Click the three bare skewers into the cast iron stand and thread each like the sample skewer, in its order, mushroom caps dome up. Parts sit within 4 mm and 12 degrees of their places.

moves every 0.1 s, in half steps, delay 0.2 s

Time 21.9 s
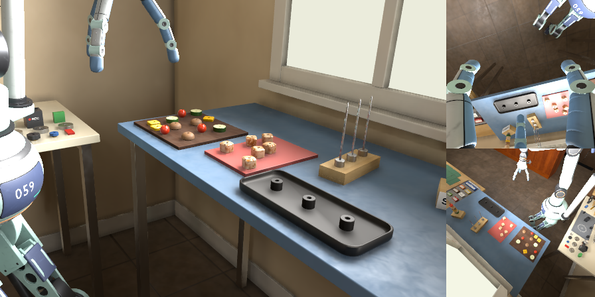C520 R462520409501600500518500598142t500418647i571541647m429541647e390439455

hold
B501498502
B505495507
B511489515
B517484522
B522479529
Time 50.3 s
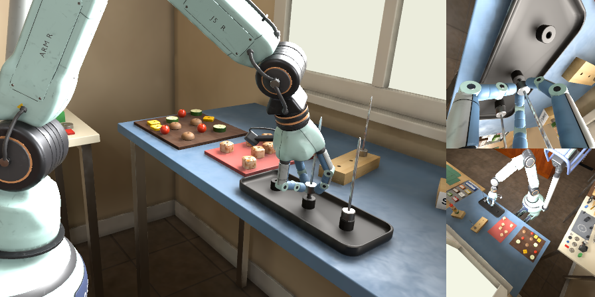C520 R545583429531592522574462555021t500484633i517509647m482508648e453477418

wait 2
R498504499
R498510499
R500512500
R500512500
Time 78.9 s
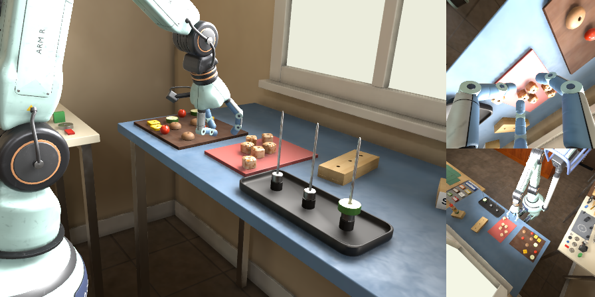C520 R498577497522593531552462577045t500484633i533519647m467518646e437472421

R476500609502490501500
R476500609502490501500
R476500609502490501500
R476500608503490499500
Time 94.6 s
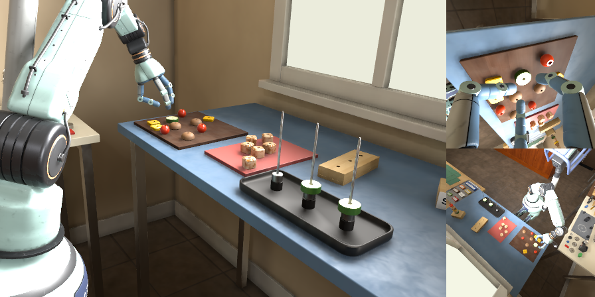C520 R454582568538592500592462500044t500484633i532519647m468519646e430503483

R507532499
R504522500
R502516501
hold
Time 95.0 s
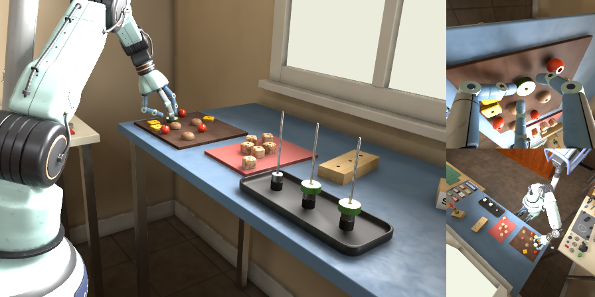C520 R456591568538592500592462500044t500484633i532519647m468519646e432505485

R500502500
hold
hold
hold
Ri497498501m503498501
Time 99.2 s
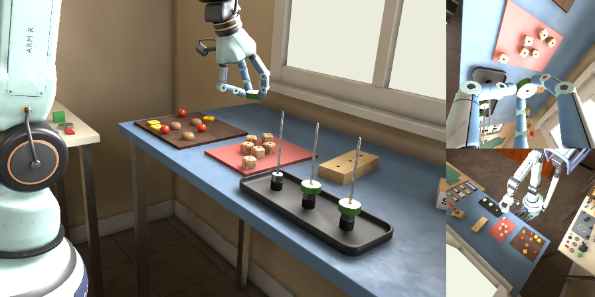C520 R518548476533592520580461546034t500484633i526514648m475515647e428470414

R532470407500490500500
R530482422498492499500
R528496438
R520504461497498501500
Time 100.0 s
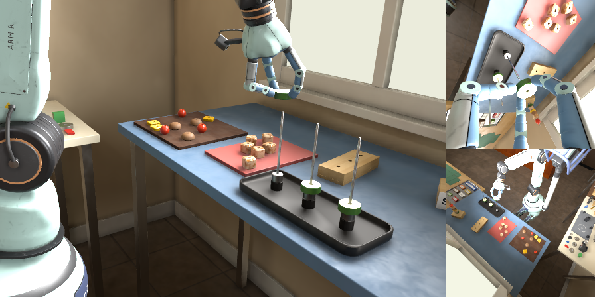C520 R529541447530593523575462554034t500484633i525514648m475515647e426470416

hold
hold
R500516500
R502532501
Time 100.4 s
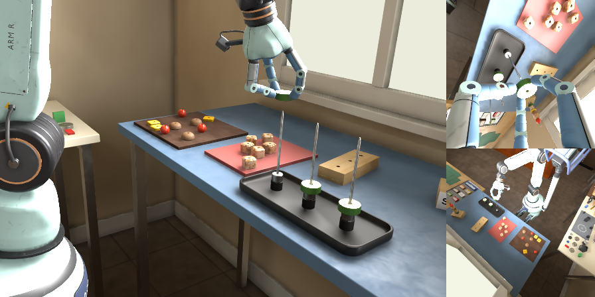C520 R529541447531592522575462554034t500484633i525514648m475515647e426470416

R502532501
R500526500
R498524499
R498528499
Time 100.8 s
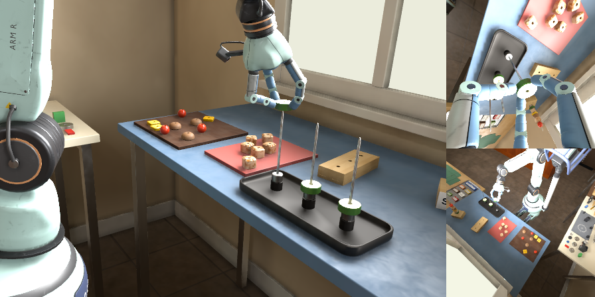C520 R530548447531592522575462554034t500484633i525514648m475515647e427470417

R500544500
R500564500
R500576500
R500584500
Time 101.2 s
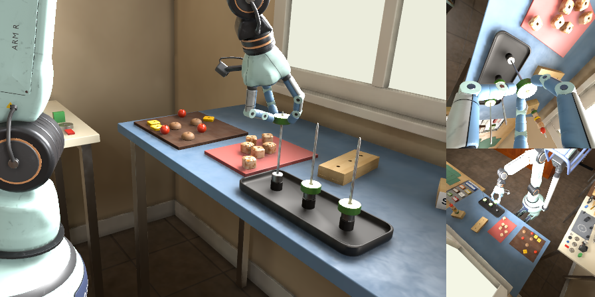C520 R529556447531592522575462554034t500484633i525514648m475515647e429470417

R500586500
R500582500
R498566499
R498546499
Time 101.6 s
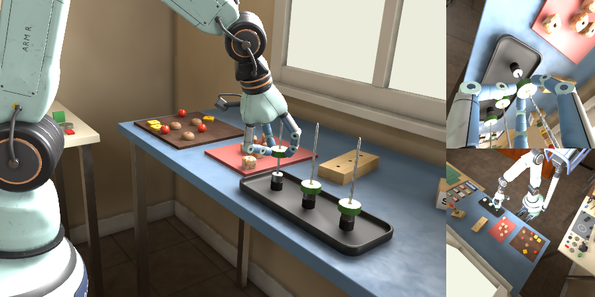C520 R530574447531593522575462554034t500484633i525514648m475515647e436471418

R498522499
R500506500
hold
hold
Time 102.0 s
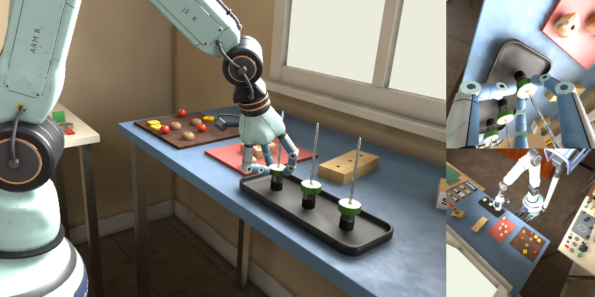C520 R529583447531592522575462554034t500484633i525514648m475515647e442473420

Ri504502500m496502500
Ri503502500m497502500
Ri503502500m497502500
Ri503502500m497502500
Ri501501499m499500499
hold
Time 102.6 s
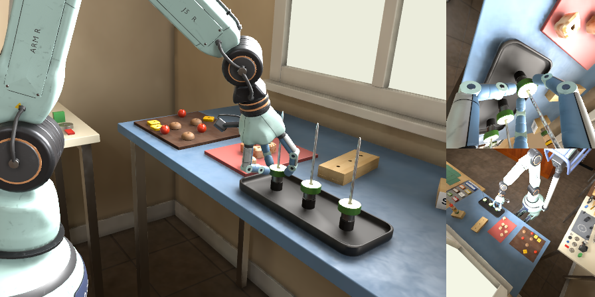C520 R529582447531592522575462554040t500484633i530517648m471518647e442473420

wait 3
R482490487
R461482479
R452476500500506500500
R453476536500512500500
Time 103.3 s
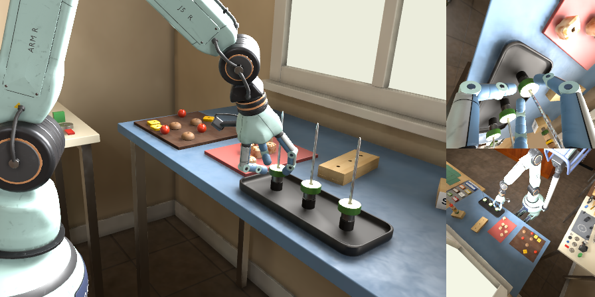C520 R527581445531592522575462554040t500484633i529517647m471517647e440472419

R466482568500514500500
R482488586500514500500
R487492593500516500500
R487492588502516501500
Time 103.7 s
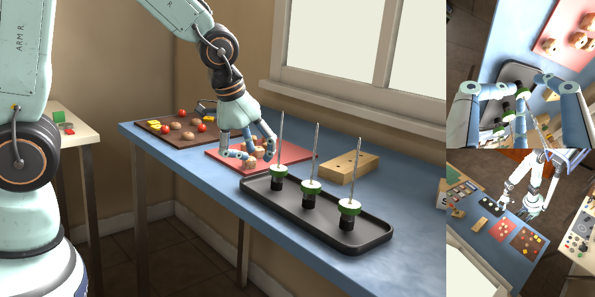C520 R518576458534592519580462546040t500484633i529517647m471517647e431470417

R484496570502510501500
R484502550502504501500
R488506532
R492504518
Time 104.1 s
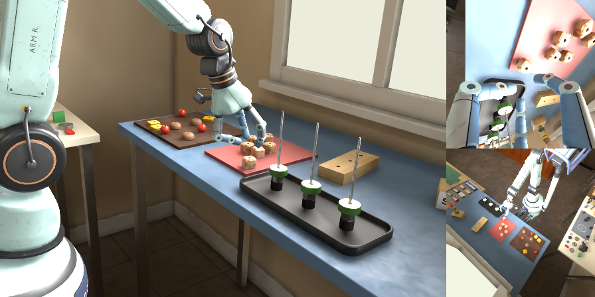C520 R514576473535592516583462540040t500484633i529517647m471517647e435471418

R494502508
hold
hold
hold
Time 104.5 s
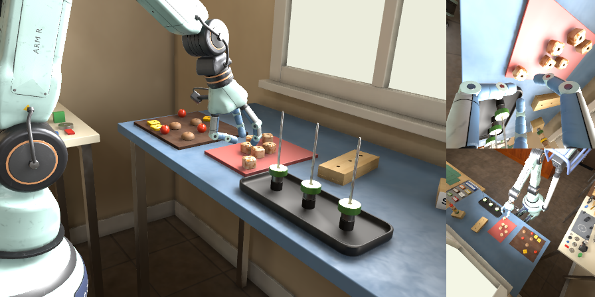C520 R513576476535592516583462540040t500484633i529517647m471517647e435471419

hold
R504520502500508500500
R508540506500514500500
R508546508500514500500
R506544507500514500500
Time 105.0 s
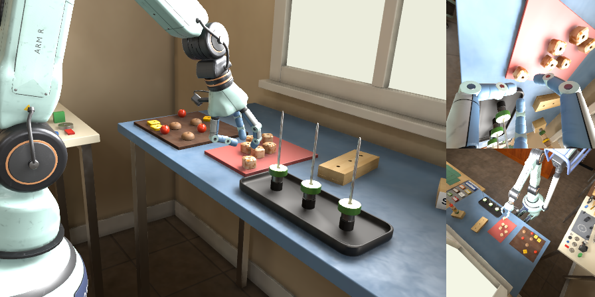C520 R514581476535592515585462535040t500484633i529517647m471517647e438472421

R505538504
R503530503
R502522501
R502516501
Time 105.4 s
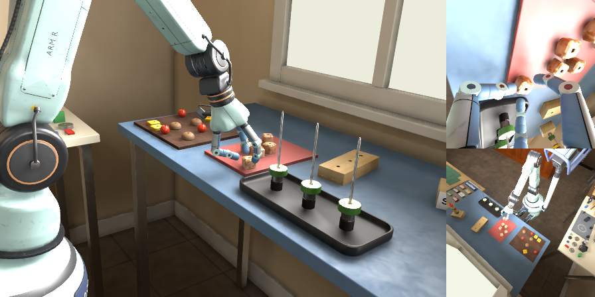C520 R515588477536593512588462530040t500484633i529517647m471517647e443474425

hold
hold
R500500500
hold
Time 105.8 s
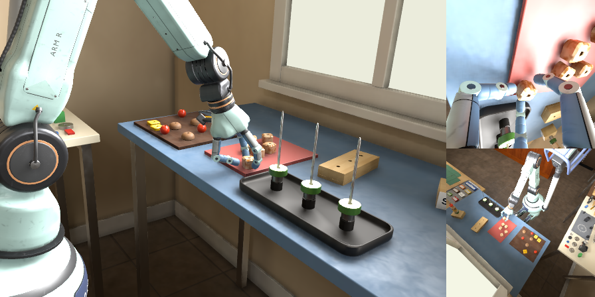C520 R515591477536592512587462530040t500484633i529517647m471517647e445475427

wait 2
Ri498499501m502499501
hold
Ri498499501
Ri497498500m503498500
Ri496498500m503498500
Ri496498500m503498500
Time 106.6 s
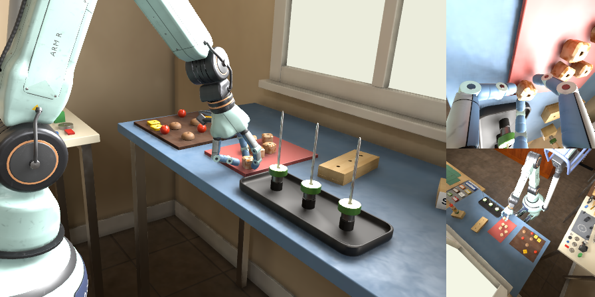C520 R515591477536592513587462530036t500484633i527516648m473516647e445475427

Ri496498500m503498500
Ri496498499m504498500
Ri496497499m504498500
Ri496497499m504498499
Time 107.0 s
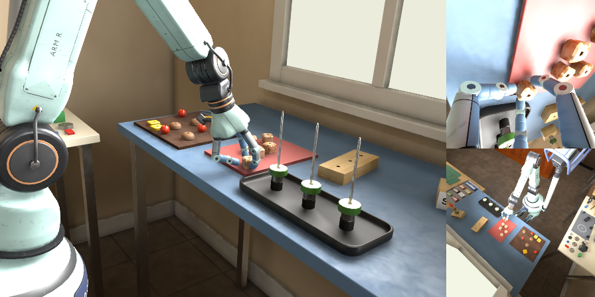C520 R515591477536592513587462530030t500484633i523513648m477513647e445475427

Ri496498499m505497499
Ri496499499
R501496498i495499499m506498498
R500474496i495500499m507498498
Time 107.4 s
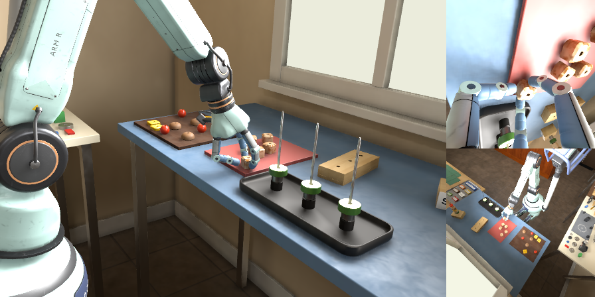C520 R515591477536592513587462530027t500484633i521511647m479511647e445475427

R501448487500496500500i494501499m507499498
R502436461500492500500i493501499m508500498
R503436434500492500500
R504438421500492500500
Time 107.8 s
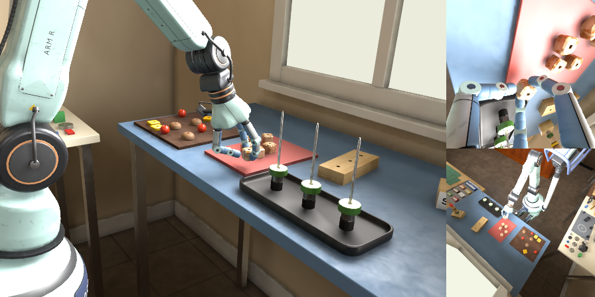C520 R516582473536592514586462532026t500484633i521512648m480511647e439472421

R506440417500492500500
R506442417498492499500
R509440416497492501500
R515442417497492501500
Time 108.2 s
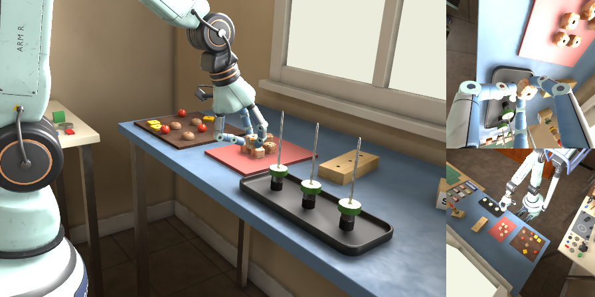C520 R517570458535592516584461537027t500484633i521513648m480511647e428470415

R524442417500492500500
R537446422500492500500
R548450425497490501500
R563456432497490501500
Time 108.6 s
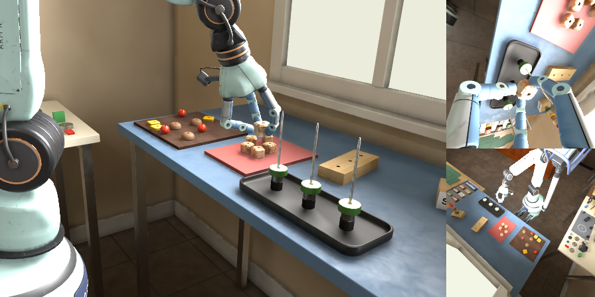C520 R521557440534592519582461542027t500484633i521513648m480511647e419469415

R572460440498492499500
R579464445498492499500
R584466450498492499500
R585466450498492499500
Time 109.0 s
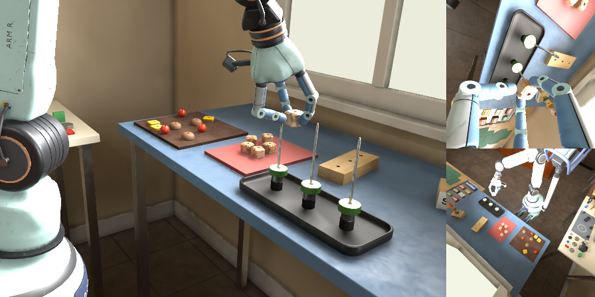C520 R537546424532592521578462549027t500484633i521513648m480511647e432471418

R581470451500494500500
R566484455501496498500
R546496459
R526502472
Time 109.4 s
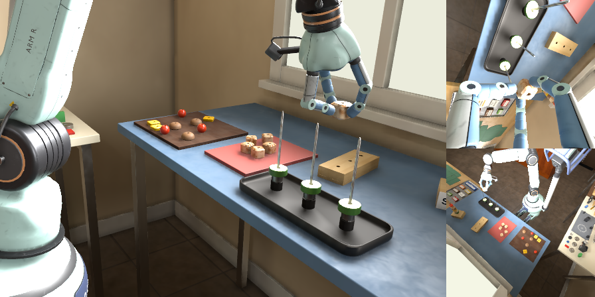C520 R554540414531592523575462553027t500484633i521513648m480511647e449475415

R514504484
R506504492498500499500
hold
R500500500
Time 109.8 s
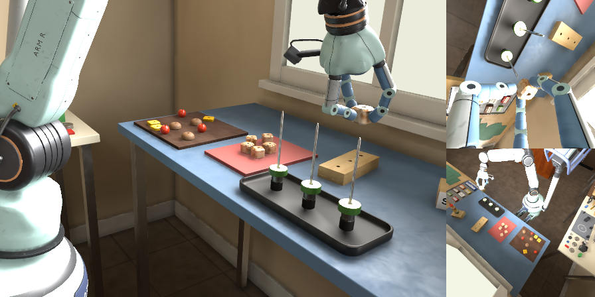C520 R558541409531592522575462554027t500484633i521513648m480511647e453477413

hold
hold
R501516498
R499530497
R499530497
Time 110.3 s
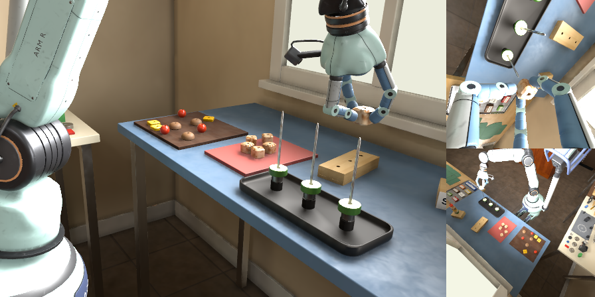C520 R558541409531592522575462554027t500484633i521513648m480511647e453477413

R499524497
R498522499
R500524500
R500536500
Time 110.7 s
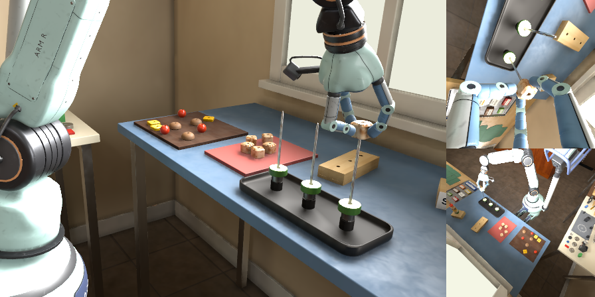C520 R558548409531592522575462554027t500484633i521513648m480511647e454477413

R500554500
R500568500
R500578500
R500580500
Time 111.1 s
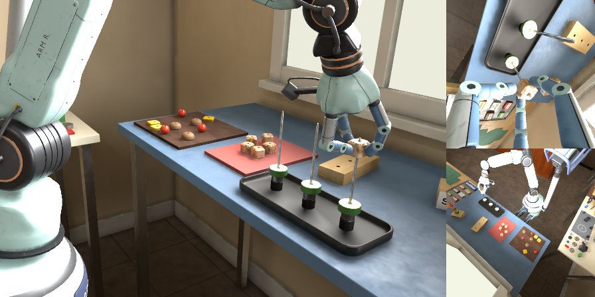C520 R558559409531592522575462554027t500484633i521513648m480511647e457478413

R499578502
R497560501
R498542499
R500522500
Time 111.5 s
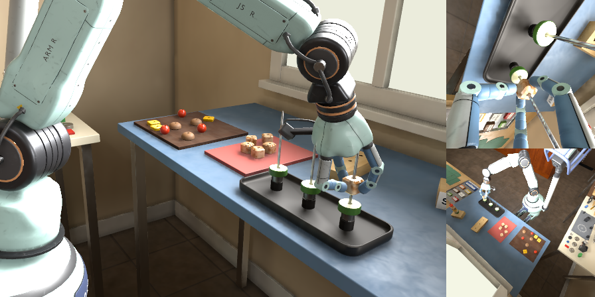C520 R558574409531592522575462554027t500484633i521513648m480511647e460480412

hold
hold
hold
Ri503502500m498501500
hold
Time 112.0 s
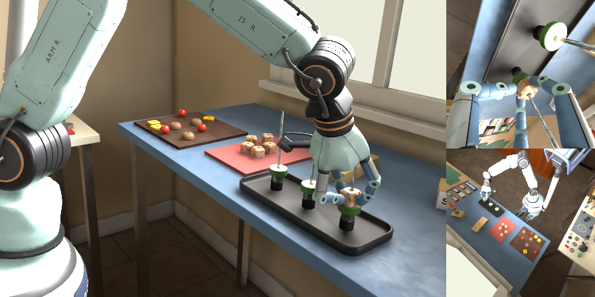C520 R558578409531592522575462554027t500484633i521513648m480511647e462481412

Rm498502499
Ri503502499m498502499
Ri503502500m497502500
Ri503501499m496502500
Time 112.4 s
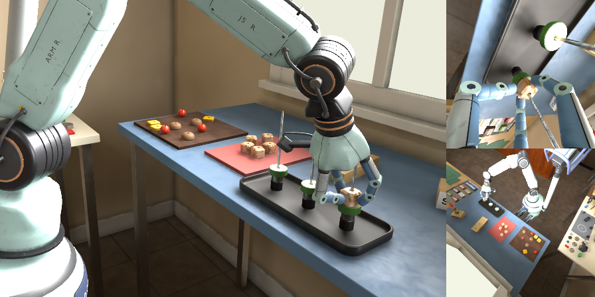C520 R558578409531592522575462554031t500484633i524515648m478513647e462481412

Rm496502500
Rm496502500
hold
hold
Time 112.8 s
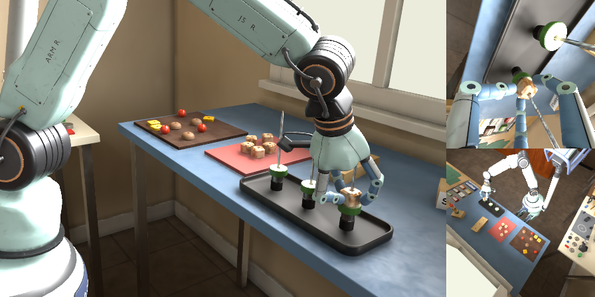C520 R558578409531592522575462554036t500484633i527516647m474515647e462481412

R477488483
R451478472
R429478488502510501500
R417486514502522501500
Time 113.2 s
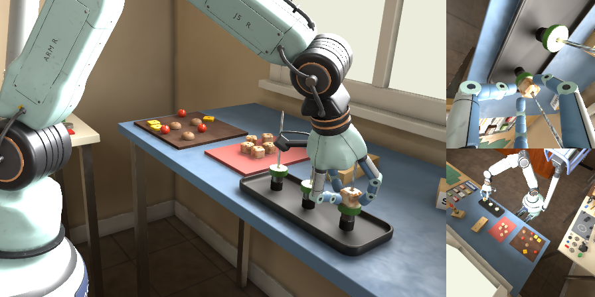C520 R553576406532592522575461554037t500484633i527516647m472516647e458479412

R412492540500530500500
R415498559499534502500
R424500569499536502500
R434502574499536502500
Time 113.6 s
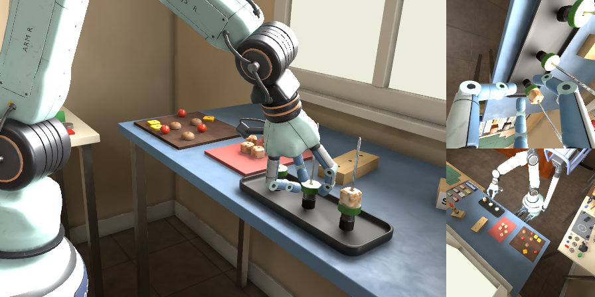C520 R537574411535592517583461539037t500484633i527516647m472516647e444473416

R446502581499536502500
R461500588500536500500
R477500592502536501500
R486500596502536501500
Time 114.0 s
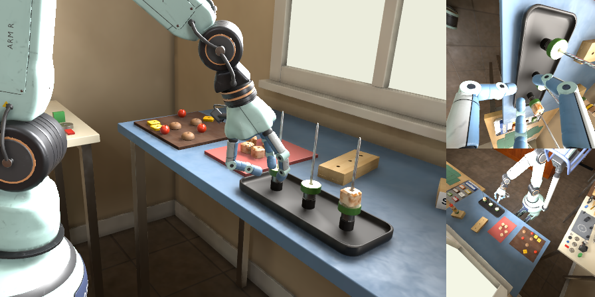C520 R522574430539592504591461513037t500484633i527516647m472516647e426470417

R492502602502536501500
R493502604502536501500
R495502605503536499500
R495502605503538499500
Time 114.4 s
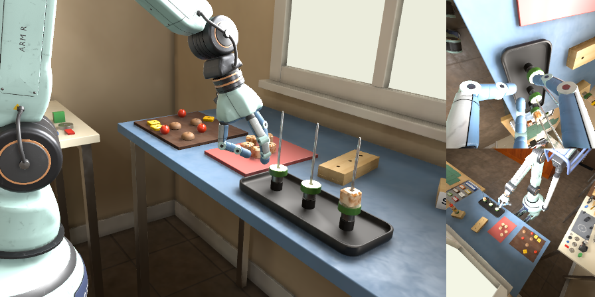C520 R520574452538592494592462488037t500484633i527516647m472516647e433471417

R495502605500538500500
R496502608500536500500
R496502608503536499500
R495502605503536499500
